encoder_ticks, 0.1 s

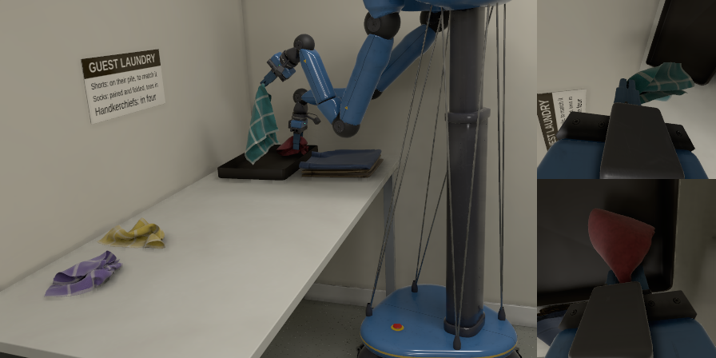R joints -9 39 51 1 -82 -6, 682 -112 58, 15 4 -99, 26 -96 0, 19. L joints -1 18 138 -4 -103 -79, 570 221 384, 80 6 -59, -57 -20 -80, 2. Torso joints 728. Base. Camera -780 1907 601, 61 -75 -27, -79 -61 -8
1942,2494,2630,2060,1121,1979,19,2033,2258,3620,1997,877,1154,2,728,0,0,2048

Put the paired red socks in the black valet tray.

1943,2503,2576,2062,1167,1970,15,2033,2258,3620,1997,878,1153,0,728,0,0,2048
